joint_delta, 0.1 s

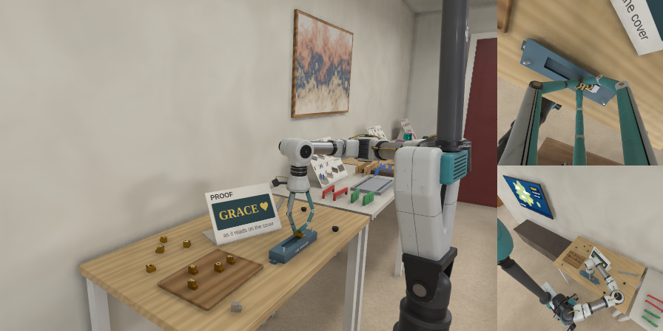R joints 88 32 -84 105 -95 94 -26, 459 -30 70, 0 0 -100, 15 -99 0, 14, tips 0 -11 198, 14 6 199, -14 6 199. Torso joints 306. Base. Camera -222 870 544, 70 -68 -21, -69 -72 0

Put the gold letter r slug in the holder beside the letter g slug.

R497497496495497500504486t500502499i491497497m510498497 B500500500
